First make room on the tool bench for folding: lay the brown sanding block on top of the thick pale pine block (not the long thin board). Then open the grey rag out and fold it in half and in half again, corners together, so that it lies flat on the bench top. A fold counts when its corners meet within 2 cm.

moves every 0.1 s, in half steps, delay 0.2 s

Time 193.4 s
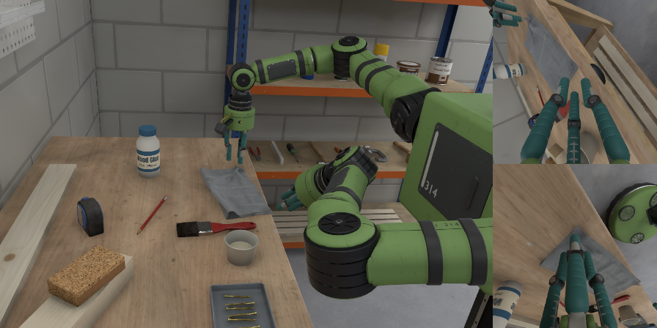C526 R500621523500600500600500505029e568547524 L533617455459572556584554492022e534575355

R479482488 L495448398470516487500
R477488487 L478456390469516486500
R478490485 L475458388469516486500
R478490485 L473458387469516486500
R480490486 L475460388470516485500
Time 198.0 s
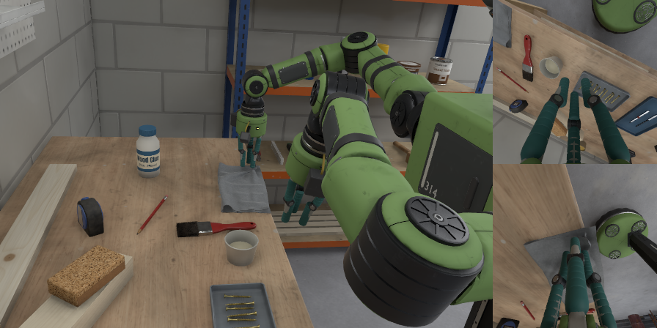C526 R510625527500600500593500537020e576543526 L527593404488597523584522451022e537552323

R496474523
hold
hold
hold
hold
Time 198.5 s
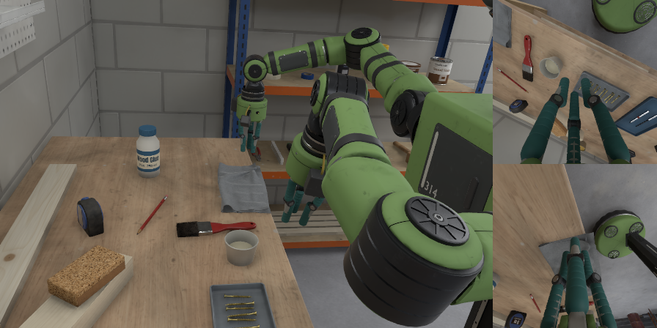C526 R509618533500600500593500537020e576542525 L527593405488597523584522451022e537552323

R500504484500508500509
R500508468498516499500
R501512454500522500500
R501516454500524500500
R501524462500522500500
R503532471500518500500
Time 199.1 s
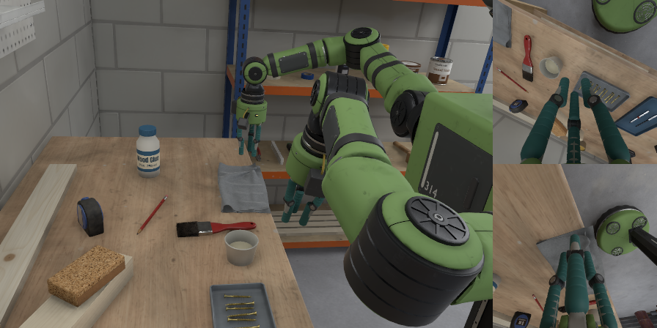C526 R509620527500600500596500528029e576542525 L527593405488597523584522451022e537552323

R504538481498512499500
R504538486500508500500
R502526492499506502500
hold
hold
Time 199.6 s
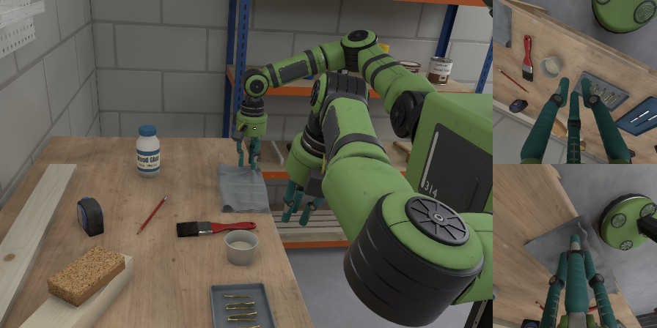C526 R510627521500600500599500516029e575545526 L527593405488597523584522451021e537552323

hold
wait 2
R500506500
R500510500
R500514500
R500514500
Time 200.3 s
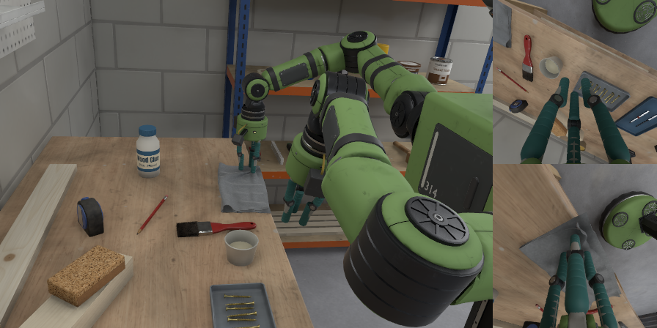C526 R510629521500600500599500516029e575545526 L527593405488597523584522451022e537552323

R500514500e496504500
R500514500e496504500
R500500500
hold
hold
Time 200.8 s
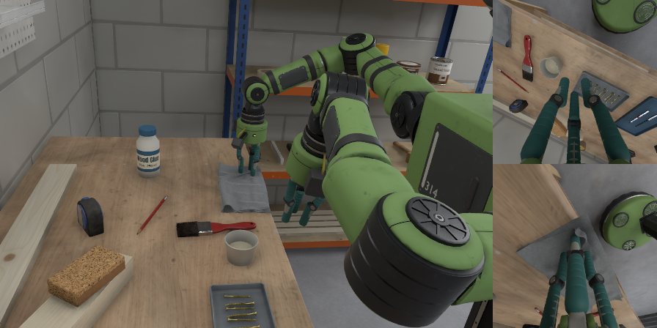C526 R510630521500600500599500515029e574546526 L527593404488597523584522451022e537552323

hold
hold
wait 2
R500504500
R500504500
hold
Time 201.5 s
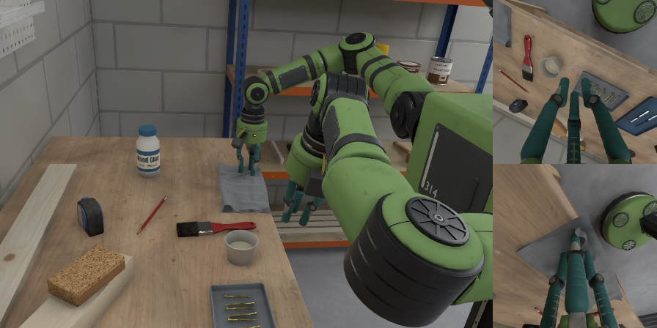C526 R510630521500600500599500515028e574546526 L527593404488597523584522451022e537552323

hold
R500504500500500500521
hold
R500506500
hold
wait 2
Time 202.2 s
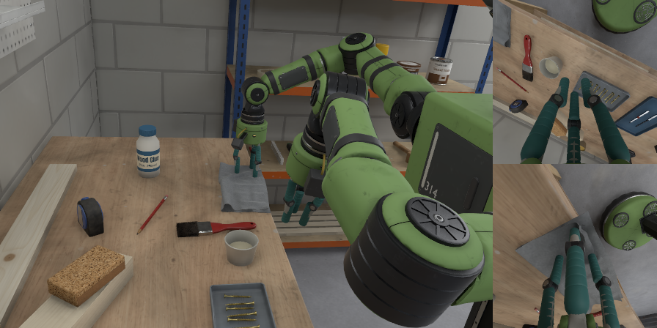C526 R510631521500600500599500516049e574546526 L527593404488597523584522451022e537552323

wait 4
R499482497498490499500
R500464493499480497500
R496458484500468500500
R493470475500462500500
R493484468500458500500
R492494465500456500500
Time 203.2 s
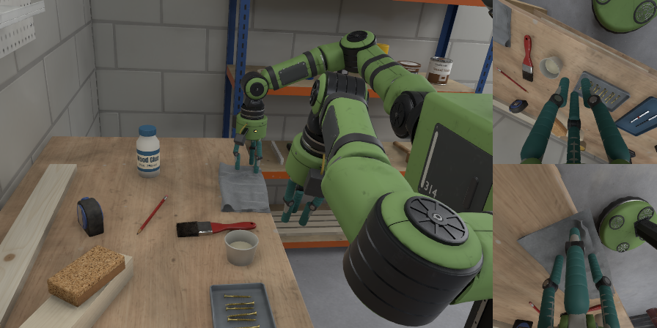C526 R510625519500600500596500529050e575544525 L527594405488597523584522451022e537552323

R492498465500456500500
R492498465500456500500
R493498464500456500500
R493496464500456500500e491508499
R493498464500456500500
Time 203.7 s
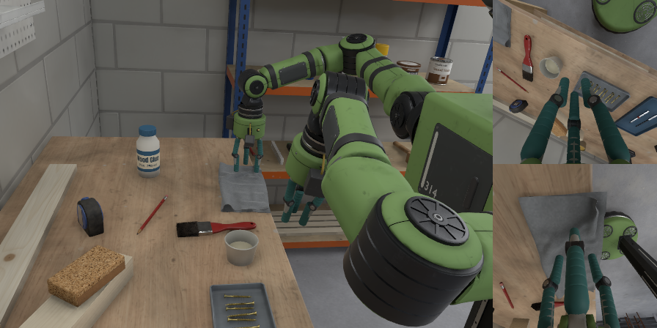C526 R508624511501600500580500559050e573548526 L527593405488597523584522451022e537552323

R492498465500456500500
R493508468498458499500
R496518470498462499500
R500528477499470502500
R500532484499476502500
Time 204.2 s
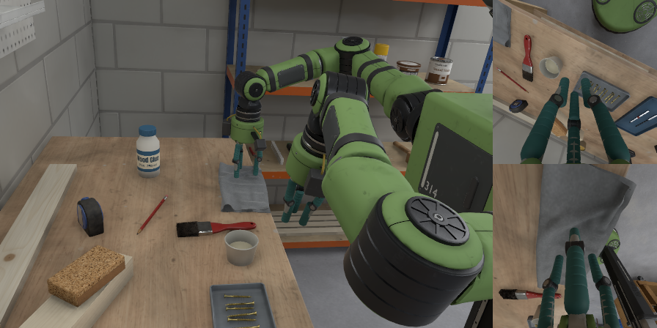C526 R506624504501600500556499583049e569548525 L527593405488597523584522451022e537552323

R501524491
hold
hold
R500500500500500500500
hold
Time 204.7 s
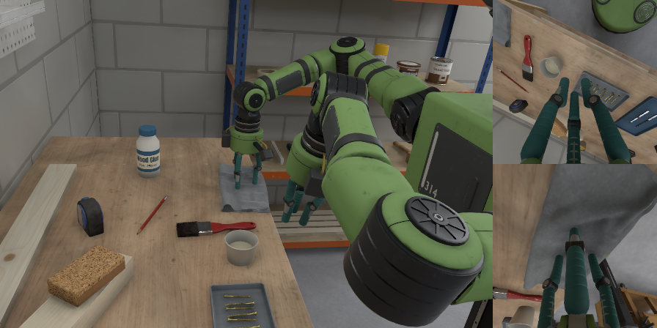C526 R506629501500600500544500590050e568549524 L527593405488597523584522451022e537552323

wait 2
R500504500
R500510500
R500514500
R500514500
R500514500
R500500500
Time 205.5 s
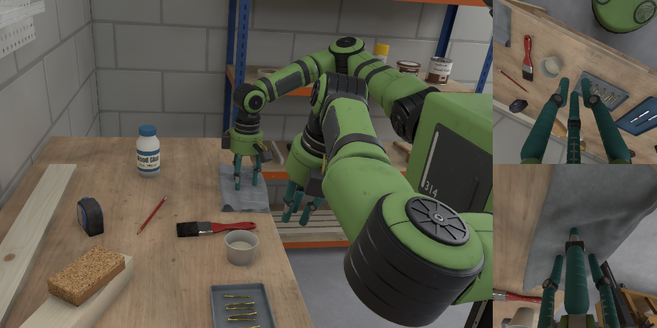C526 R506631501501600500544500590050e567549524 L527593404488597523584522451022e537552323

hold
hold
hold
hold
hold
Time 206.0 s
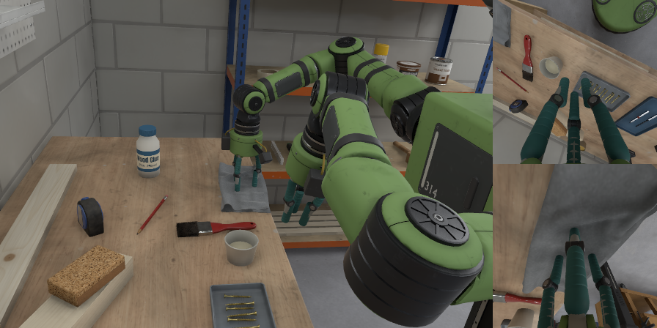C526 R506631501501600500544500590050e567549524 L527594405488597523584522451022e537552323

hold
R497502498500506500500
R492502493500514500500
R490502490500522500500
R486502488500526500500
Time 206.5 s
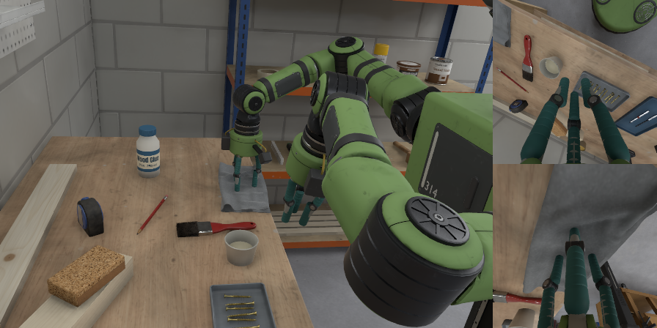C526 R506631500500600500547500588050e566548524 L527593405488597523584522451021e537552323

R486502488500528500500
R486502488500528500500
R486502488500530500500
R486502488499530502500
R486502488499528502500
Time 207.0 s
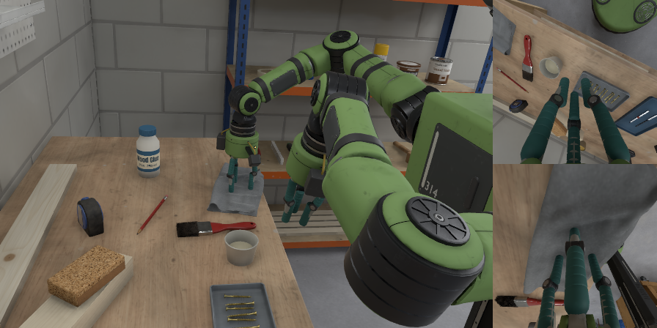C526 R503631498500600500565500576050e562544521 L527593404488597523584522451021e537552323

R486502488499528502500
R485502489500528500500
R487502490500528500500
R487502490500528500500
R490502490500528500500
